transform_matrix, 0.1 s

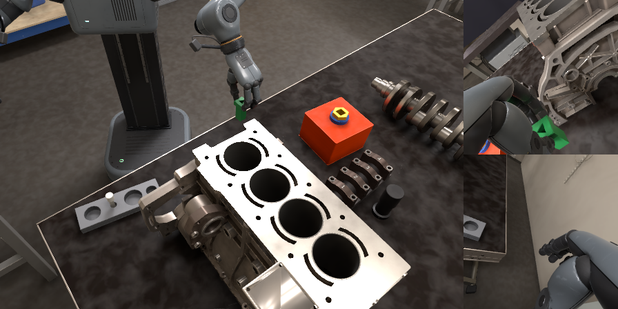R 542 -250 947, 0 0 -100, 100 0 0, 96, tips 17 -13 122, 29 106 123, 6 107 125, -18 107 121. L 512 386 930, -1 0 -100, -81 -59 0, 24, tips 16 -27 123, 25 -67 125, 6 -67 125, -14 -42 56. Camera 1214 274 1568, -63 8 -77, 10 100 3
right matrix: -0.001 1.000 -0.001 0.542 1.000 0.001 0.001 -0.250 0.001 -0.001 -1.000 0.947; gripper: 0.096; thumb: 0.017 -0.013 0.122; index: 0.029 0.106 0.123; middle: 0.006 0.107 0.125; ring: -0.018 0.107 0.121
left matrix: 0.585 -0.811 -0.006 0.512 -0.811 -0.585 0.003 0.386 -0.006 0.003 -1.000 0.930; gripper: 0.024; thumb: 0.016 -0.027 0.123; index: 0.025 -0.067 0.125; middle: 0.006 -0.067 0.125; ring: -0.014 -0.042 0.056

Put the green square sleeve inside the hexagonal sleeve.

right matrix: -0.001 1.000 -0.001 0.542 1.000 0.001 0.000 -0.251 0.000 -0.001 -1.000 0.947
left matrix: 0.564 -0.826 -0.014 0.486 -0.826 -0.564 0.008 0.433 -0.015 0.007 -1.000 0.933; gripper: 0.010; thumb: 0.019 -0.051 0.114; index: 0.024 -0.053 0.121; middle: 0.006 -0.054 0.119; ring: -0.013 -0.042 0.056
